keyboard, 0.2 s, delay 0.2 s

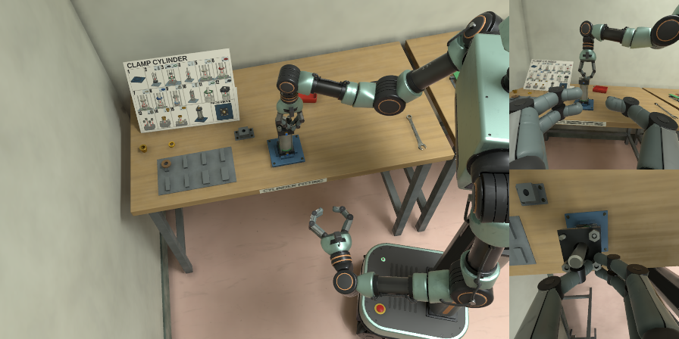R 15 1279 1013, 0 100 0, 99 0 13, 1, tips 0 -10 145, 12 8 146, -12 8 146. L 112 1237 651, -17 -11 98, 99 0 17, 29, tips 0 24 129, 12 -23 131, -12 -23 131. Base. Camera 2317, -7 84 54, 100 9 0

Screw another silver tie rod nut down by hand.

R> s1 z6 thumb 0 -4 0 index 0 4 0 middle 0 4 0 L> x1
